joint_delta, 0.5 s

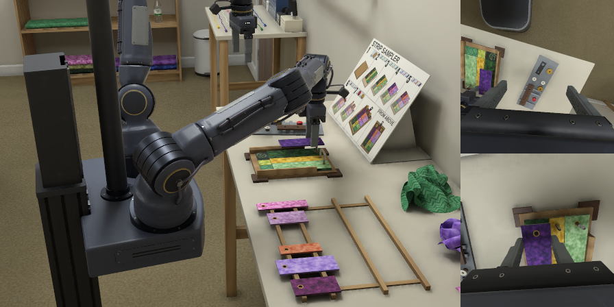R joints -17 76 44 48 -59 85 -116, 563 109 914, 0 0 -100, -19 -98 0, 50. L joints -11 8 -18 84 -17 85 -6, 421 341 1127, 0 0 -100, 0 100 0, 110. Torso joints 507. Base. Camera -131 -1337 1629, 26 86 -43, 95 -30 -1

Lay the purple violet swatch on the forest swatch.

R509518489514494469507495 B500500500
